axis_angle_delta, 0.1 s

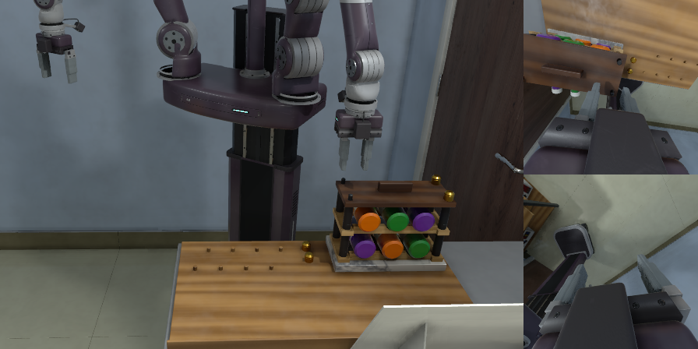R 213 -513 317, 0 0 -100, 0 -100 0, 94. L 230 411 265, -1 1 -100, 51 -86 -1, 39. Base. Camera 1273 692 752, -80 -40 -44, -46 89 4

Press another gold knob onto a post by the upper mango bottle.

right position: 0.0 0.0 0.0
left position: 2.8 -3.2 -3.2; rotation: -0.69 -0.73 -0.03 0.8
base: 0.0 0.0 0.0
